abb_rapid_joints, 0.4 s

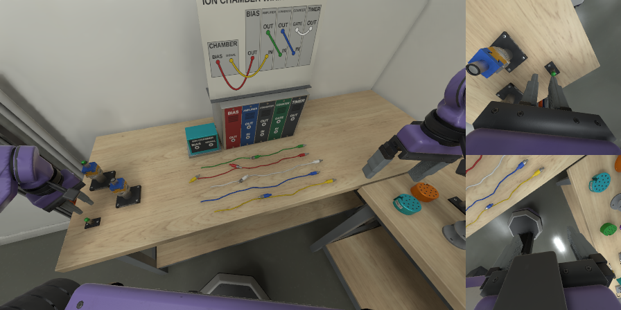R joints 169 75 35 119 -19 -128 84, 383 -340 271, 0 0 -100, 0 -100 0, 94. L joints 122 117 66 126 37 127 -151, 312 480 99, 0 -1 -100, -89 46 -1, 23. Torso joints 745. Base. Camera 126 7 606, 64 5 -77, 8 -100 0
T_ROB_R: MoveAbsJ [169.2,74.5,34.7,119.4,-19.3,-127.5,83.6], vmax, fine, tool0;
T_ROB_R: g_MoveTo 94.0;
T_ROB_L: MoveAbsJ [121.7,117.2,66.0,126.3,36.8,127.0,-151.4], vmax, fine, tool0;
T_ROB_L: g_MoveTo 23.2;
Set_torso [744.7];
Set_base [0.0,0.0,0.0];

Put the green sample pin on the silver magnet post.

T_ROB_R: MoveAbsJ [169.1,74.5,34.8,119.4,-19.4,-127.5,83.5], vmax, fine, tool0;
T_ROB_L: MoveAbsJ [120.1,123.1,65.8,126.7,34.0,125.9,-148.1], vmax, fine, tool0;
Set_base [-0.1,0.0,0.0];
